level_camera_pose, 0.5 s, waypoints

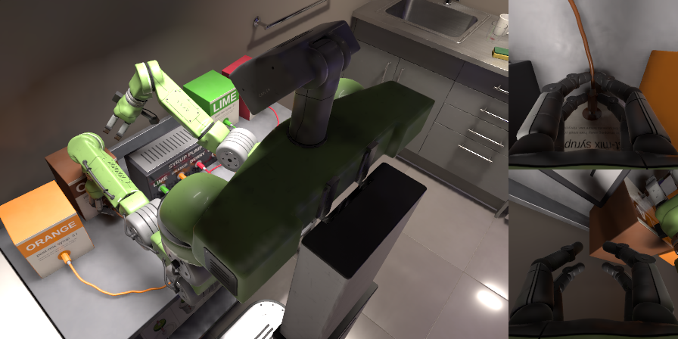R -401 780 887, -57 82 9, -17 0 -99, 28, tips 19 -22 147, 18 22 146, -18 22 147, -18 -22 146. L -413 967 717, 5 100 -4, -71 1 -70, 2, tips 19 8 148, 18 -10 147, -18 -14 146, -18 13 146. Base. Camera 1025, 3 73 68, 100 -4 0
R400695472443582509483500401028t500500500i500500500m500500500r500500500 L397742429505600496429501430002t500500500i500500500m500500500r500500500 B500500500

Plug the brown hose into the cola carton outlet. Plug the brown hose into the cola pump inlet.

R376697466442581510484500401028 L396742429505600496429501430000t500469481i500541472m500536478r500463477
